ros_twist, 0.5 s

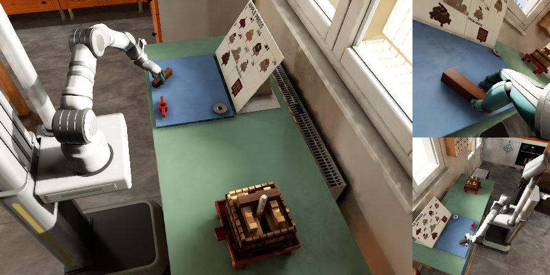R 332 432 34, 15 14 -98, 70 -71 0, 19, tips 13 23 104, 18 54 105, 3 55 105. Base. Camera 289 -677 987, 14 61 -78, 98 -22 1

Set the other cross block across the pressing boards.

twist: {linear: {x: 0.001, y: -0.001, z: 0.015}, angular: {x: 0.00, y: 0.00, z: 0.00}}
gripper: {position: 0.004}
thumb: {thumb_x: 0.002, thumb_y: 0.003, thumb_z: -0.001}
index: {index_x: 0.000, index_y: 0.000, index_z: 0.000}
middle: {middle_x: 0.000, middle_y: 0.000, middle_z: 0.000}
cmd_vel: {linear: {x: 0.000, y: 0.000}, angular: {z: 0.000}}
